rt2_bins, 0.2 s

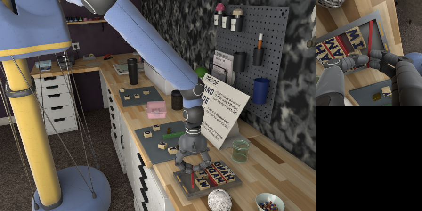R 444 -900 792, 0 0 -100, -83 56 0, 1, tips 0 -13 159, 15 10 161, -15 10 161. Base. Camera -36 -1573 1460, 41 82 -41, 89 -46 -4

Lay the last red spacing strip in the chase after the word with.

0 128 129 119 128 128 128 255 128 128 128 128 128 128 128 128 128 128 128 128
